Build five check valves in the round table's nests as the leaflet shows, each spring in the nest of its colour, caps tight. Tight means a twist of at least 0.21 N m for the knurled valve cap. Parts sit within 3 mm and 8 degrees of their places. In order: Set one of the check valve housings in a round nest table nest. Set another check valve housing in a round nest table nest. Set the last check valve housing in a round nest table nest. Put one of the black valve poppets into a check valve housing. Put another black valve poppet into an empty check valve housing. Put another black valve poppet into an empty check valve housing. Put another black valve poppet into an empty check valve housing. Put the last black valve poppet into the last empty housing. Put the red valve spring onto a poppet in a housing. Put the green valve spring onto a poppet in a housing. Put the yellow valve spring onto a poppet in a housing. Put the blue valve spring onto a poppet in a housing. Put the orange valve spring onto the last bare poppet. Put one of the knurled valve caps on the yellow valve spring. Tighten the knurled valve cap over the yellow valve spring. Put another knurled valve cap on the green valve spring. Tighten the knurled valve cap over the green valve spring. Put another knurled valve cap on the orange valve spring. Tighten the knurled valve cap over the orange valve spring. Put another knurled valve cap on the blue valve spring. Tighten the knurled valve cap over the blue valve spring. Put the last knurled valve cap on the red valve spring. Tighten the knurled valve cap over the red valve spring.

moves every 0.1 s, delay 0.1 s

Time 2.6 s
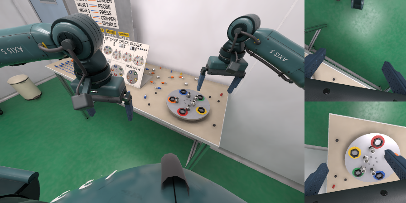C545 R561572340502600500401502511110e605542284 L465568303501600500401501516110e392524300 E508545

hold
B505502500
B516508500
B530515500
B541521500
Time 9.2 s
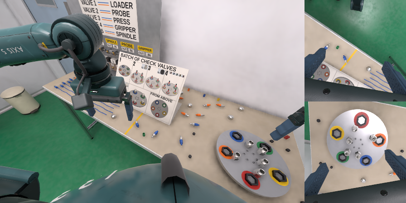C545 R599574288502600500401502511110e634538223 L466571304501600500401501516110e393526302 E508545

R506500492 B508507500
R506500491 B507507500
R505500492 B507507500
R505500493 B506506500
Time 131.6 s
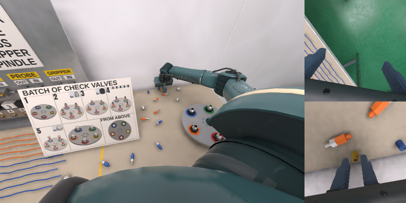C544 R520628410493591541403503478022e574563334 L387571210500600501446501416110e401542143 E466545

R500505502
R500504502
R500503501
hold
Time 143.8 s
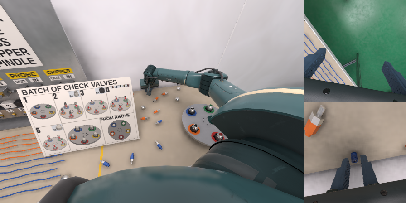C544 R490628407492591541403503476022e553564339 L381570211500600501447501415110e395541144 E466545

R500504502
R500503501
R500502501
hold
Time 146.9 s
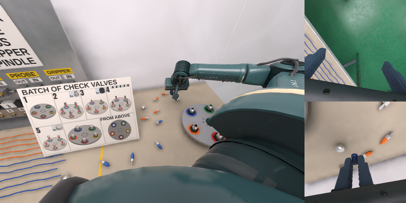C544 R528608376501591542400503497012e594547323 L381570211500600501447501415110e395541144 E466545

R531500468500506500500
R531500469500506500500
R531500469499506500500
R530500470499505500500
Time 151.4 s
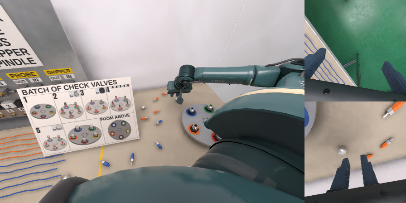C544 R528609374497589545401502489022e598545320 L381570211500600501447501415110e395541144 E466545

R467501530502491501500
R467502529502491501500
R468501529502491500500
R469501528502491500500
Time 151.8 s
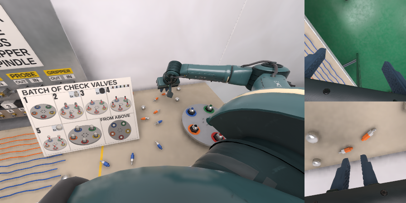C544 R520611387490588546403503474022e594552326 L387571210500600501446501416110e401542143 E466545

R470503524502491501500
R471505519502493501500
R471507513501496500500
R471509508
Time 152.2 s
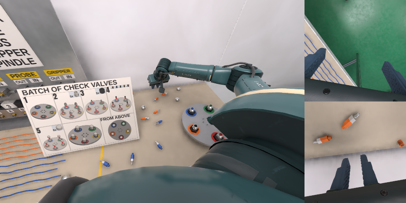C544 R507612396484587547407503464022e582557332 L387571210500600501446501416110e401542143 E466545

R472511504
R474512502
R475511502
R476510502
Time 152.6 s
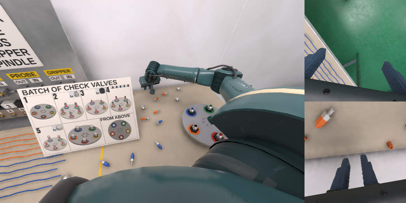C544 R495617398484587547407503463022e571561335 L387571210500600501446501416110e401542143 E466545

R478509502
R481508501
R483506501
R483506500
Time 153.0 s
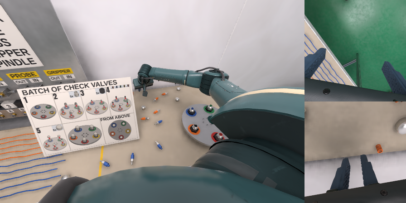C544 R486621399484587547407503463022e561564337 L387571210500600501446501416110e401542143 E466545

R483506500
R483506500
R485505500
R487504500
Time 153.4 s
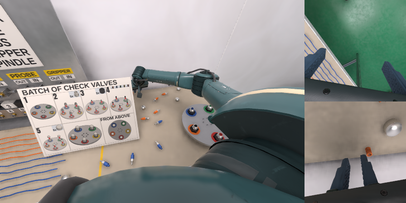C544 R480623399484587547407503463022e554565337 L387571210500600501446501416110e401542143 E466545

R487504500
R488504499
R490503499
R493502500
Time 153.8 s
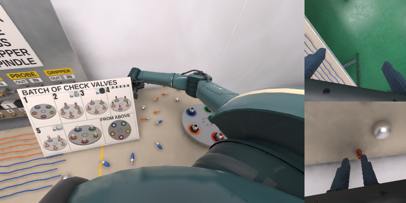C544 R474625399484587547407503463022e548566337 L387571210500600501446501416110e401542143 E466545

hold
hold
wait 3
R500501501
R499502502
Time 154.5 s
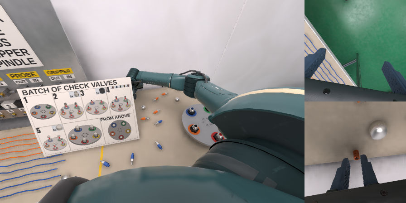C544 R472626399484587547407503463022e546567337 L387571210500600501446501416110e401542143 E466545

R498503502
R498504502
R498504502501500500500
R498504502
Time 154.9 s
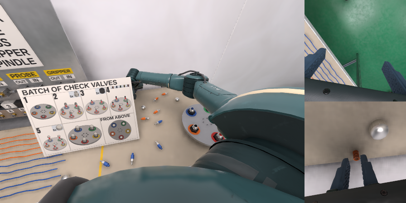C544 R472627400484587547407503463022e545567337 L387571210500600501446501416110e401542143 E466545

R498504502
R498504502
R499504503
R499504503
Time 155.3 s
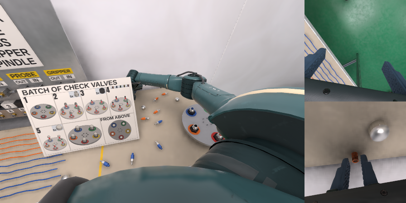C544 R471628401484587547407503463022e543568336 L387571210500600501446501416110e401542143 E466545

R499503501
R499502501
hold
hold
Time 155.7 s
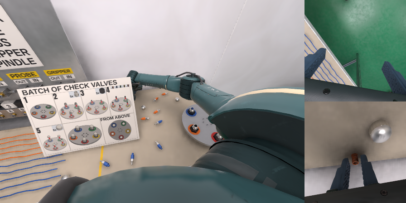C544 R471630402484587547407503463022e542568336 L387571210500600501446501416110e401542143 E466545

hold
R500500500500500500488
hold
hold
R500500500500500500497
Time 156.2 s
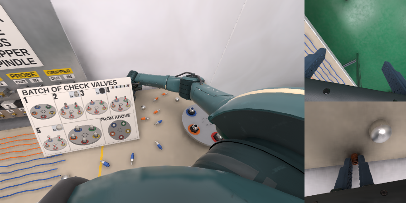C544 R470630402484587548407503463012e541568336 L387571210500600501446501416110e401542143 E466545

hold
R500500500500500500497
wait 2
R501497499
R501493498
R502488497
R503486496
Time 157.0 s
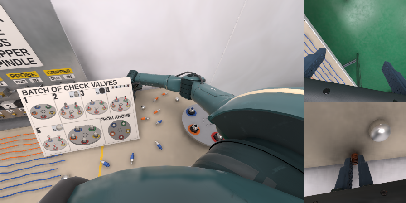C544 R471629402484587547407503463012e542568336 L387571210500600501446501416110e401542143 E466545

R506486497
R510488498
R517491499
R522493500
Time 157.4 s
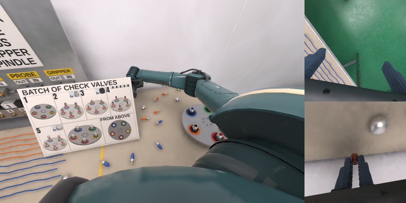C544 R473623400484587548407504463012e547565338 L387571210500600501446501416110e401542143 E466545

R526494502
R528494502
R529494501
R531493500500501500500
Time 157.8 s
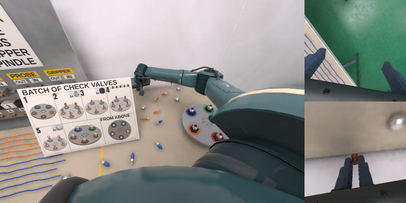C544 R483620400484586548407503463012e558563337 L387571210500600501446501416110e401542143 E466545

R532491497500506500500
R533490494499511500500
R535488491499514500500
R537486490500515500500
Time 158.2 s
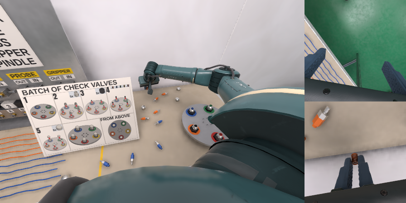C544 R498616399488587549404503471012e570561336 L387571210500600501446501416110e401542143 E466545

R537486489500515500500
R536487489500516500500
R532490488500516500500
R528492487500515500500
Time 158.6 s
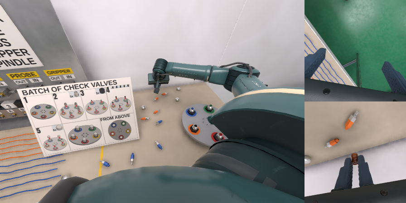C544 R514610394499586550400503494012e582557332 L387571210500600501446501416110e401542143 E466545

R525494484499515500500
R522496482499516500500
R519499481500516499500
R516500481500515499500
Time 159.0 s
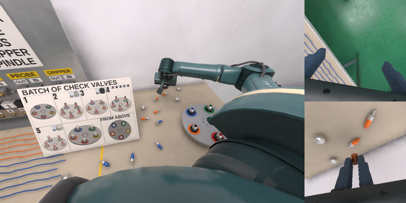C544 R525607387510587549402502517012e588554329 L387571210500600501446501416110e401542143 E466545

R516500481500515500500
R515500483500515500500
R509500489500509500500
hold
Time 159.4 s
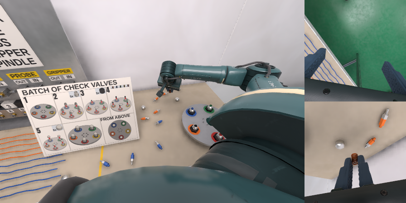C544 R531607380520586546407502537012e591554328 L387571210500600501446501416110e401542143 E466545

hold
R500500500499500500500
hold
hold
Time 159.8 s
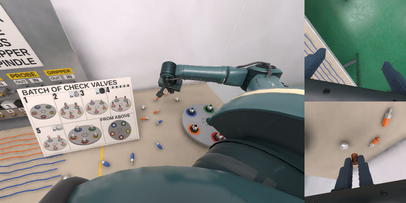C544 R533607378523586545409502541012e591554327 L387571210500600501446501416110e401542143 E466545

R506500492500507500500
R513500484500513500500
R517500480500515499500
R516500480500515500500
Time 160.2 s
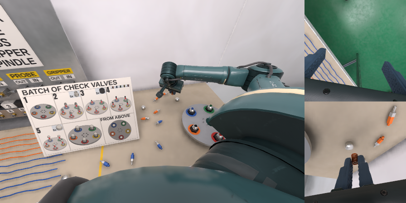C544 R535607374527587542414503550012e592554327 L387571210500600501446501416110e401542143 E466545

R515499481500516500500
R516499481500516500500
R516500479500516500500
R516500479499516500500
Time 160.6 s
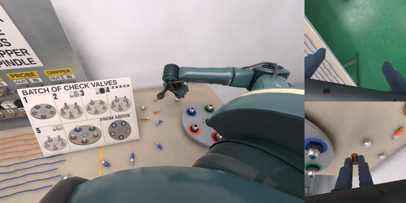C544 R542607366536587535427502569012e595553325 L387571210500600501446501416110e401542143 E466545

R514500479499515499500
R512500477500515499500
R510500475500516500500
R508500475500516500500
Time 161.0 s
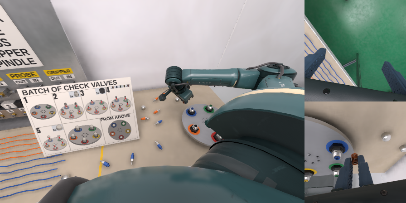C544 R548607356543586525446503584012e597552323 L387571210500600501446501416110e401542143 E466545

R507501473500515500500
R506501471500515500500
R506500471499516500500
R506500471499516500500
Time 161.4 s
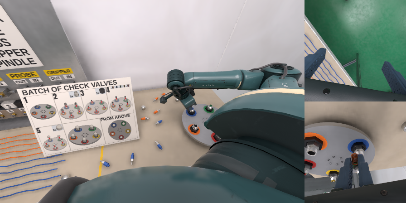C544 R551607346547587516464502593012e599552322 L387571210500600501446501416110e401542143 E466545

R506501471500516500500
R506501472500515500500
R506501472499515500500
R505501475499515500500
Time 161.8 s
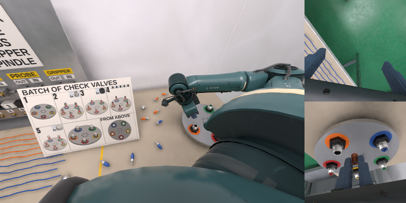C544 R554607332550587503489502599012e601551320 L387571210500600501446501416110e401542143 E466545

R504505483500510500500
R502508491500504500500
R500508497
R499507500
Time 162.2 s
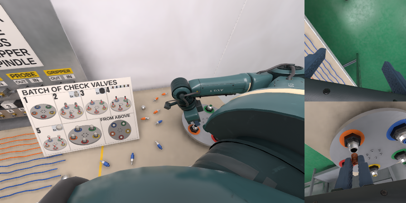C544 R555609324550587496504502600012e602551319 L387571210500600501446501416110e401542143 E466545

hold
hold
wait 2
R501500501
R501501501
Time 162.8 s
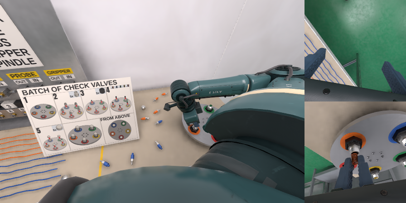C544 R555611324550587495504503600012e602552319 L387571210500600501446501416110e401542143 E466545

hold
R501501500
R501502500
R500502500
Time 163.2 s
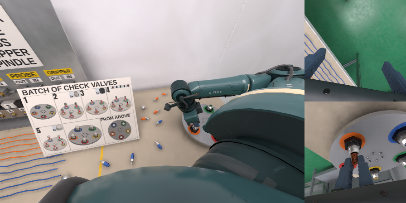C544 R555611325550587495504503600012e602551319 L387571210500600501446501416110e401542143 E466545

R500502501
R500503501
R500503500
hold
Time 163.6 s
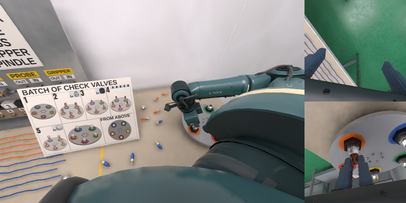C544 R556612325550587495504503600012e602552319 L387571210500600501446501416110e401542143 E466545

R500502500
hold
hold
hold
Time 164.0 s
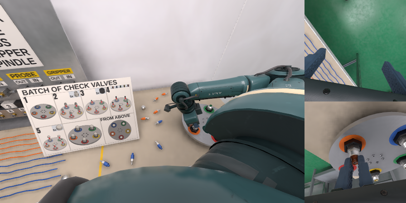C544 R556613325550587495504503600012e602552319 L387571210500600501446501416110e401542143 E466545

R500500500500500500510
hold
hold
hold
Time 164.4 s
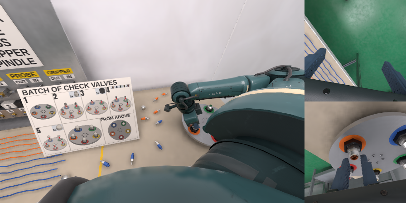C544 R556613325550587495504503600022e602552319 L387571210500600501446501416110e401542143 E466545

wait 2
R500496500
R500492500500500500514
R500489502500499500500
R499489506499496501500
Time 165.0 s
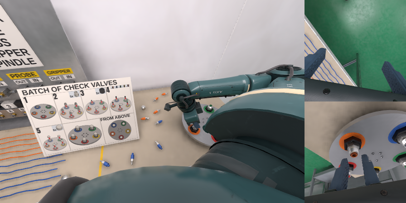C544 R556611325549587495504503600026e602551319 L387571210500600501446501416110e401542143 E466545

R498492513498491503500
R497497518498487504500
R497500521498485505500
R497501523497484505500
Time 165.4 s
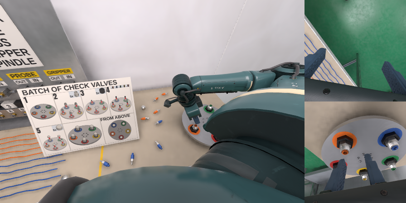C544 R555608331546589500489505599036e603549318 L387571210500600501446501416110e401542143 E466545

R496501523497484505500
R496501523497483505500
R497500523498483505500
R497500522498484505500
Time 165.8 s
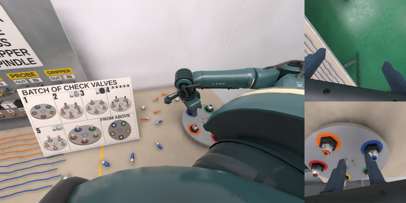C544 R553608340539592506467508594036e604547317 L387571210500600501446501416110e401542143 E466545

R496501522497484505500
R496501522497484505500
R496500522497484506500
R496500523497484506500
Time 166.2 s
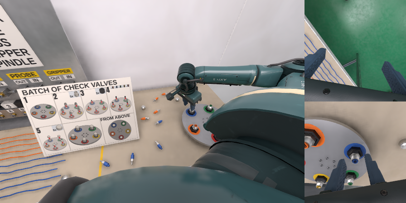C544 R552609350529595511443508581036e605546316 L387571210500600501446501416110e401542143 E466545

R496500522498484505500
R495500522498484505500
R495500522497484505500
R496501523497483505500
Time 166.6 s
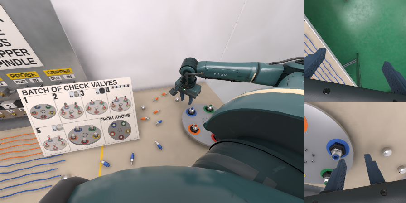C544 R550609360518598512424506565036e606545316 L387571210500600501446501416110e401542143 E466545

R496503523498484505500
R496504523497484505500
R496507523496484504500
R496511522495484503500
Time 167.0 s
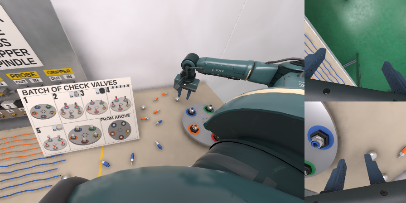C544 R549610369509599511412503547036e604547318 L387571210500600501446501416110e401542143 E466545

R496515523495484502500e486509512
R497517524495483501500
R496516524495484501500
R497516521495485501500
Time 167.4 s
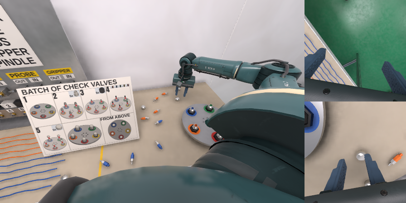C544 R539615383503600504402502520036e591550326 L381570211500600501447501415110e395541144 E466545

R498515515497489501500
R499515509498495501500
R499513504
R500509501
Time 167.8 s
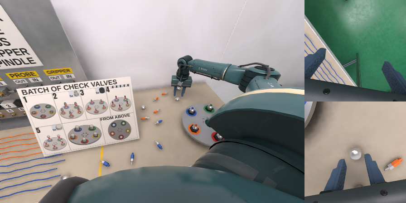C544 R538622389501600499400501507036e583555330 L381570211500600501447501415110e395541144 E466545

R500505500501499500500
hold
hold
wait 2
R501501499
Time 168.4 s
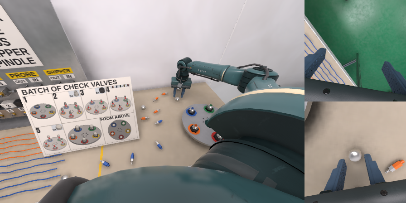C544 R538624389501600500400501506036e583556330 L381570211500600501447501415110e395541144 E466545

R501503499
R500505499
R500506499500501499500
R500506500
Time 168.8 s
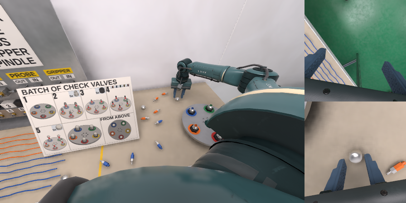C544 R538625389501600500400501506036e583556330 L381570211500600501447501415110e395541144 E466545

R500506500
R500505500
R500505500
R500506500
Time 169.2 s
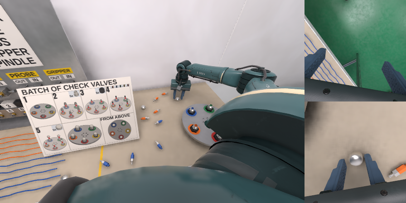C544 R538628389502600500400502507036e582557330 L381570211500600501447501415110e395541144 E466545

R500506500
R500506499
R500505499
R500504500
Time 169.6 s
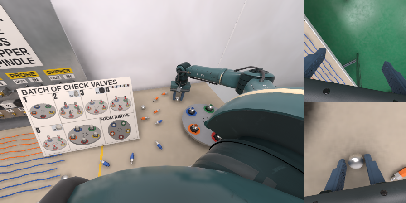C544 R538630388502600500400502507036e582558330 L381570211500600501447501415110e395541144 E466545

hold
R499501500
hold
R500500500
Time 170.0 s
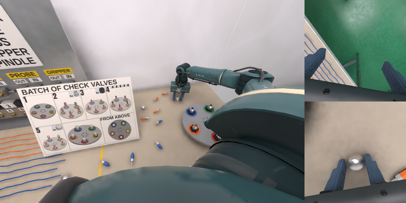C544 R538631388502600500400502507036e582558330 L381570211500600501447501415110e395541144 E466545

hold
hold
R500500500500500500487
hold
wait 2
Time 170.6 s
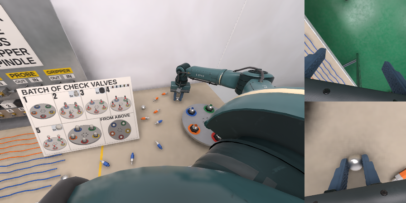C544 R538631388502600500400502507027e582558330 L381570211500600501447501415110e395541144 E466545

hold
R500500500500500500495
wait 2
R500496500
R500492500
R501485499
R503481497
R507478493500499500500
